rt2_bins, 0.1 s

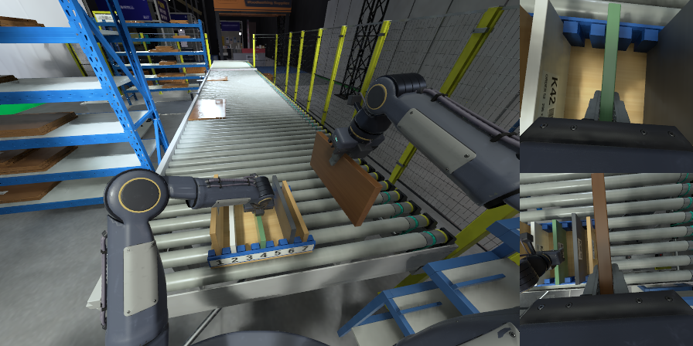R 492 -230 554, 41 7 -91, 17 -98 1, 18. L 546 14 270, 42 8 -90, 16 -99 -1, 18. Base. Head 0 37. Camera 61 -1 836, 80 0 -61, 0 -100 0

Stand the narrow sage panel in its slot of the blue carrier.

0 128 128 128 128 128 128 255 128 128 127 128 127 128 177 128 128 128 128 128
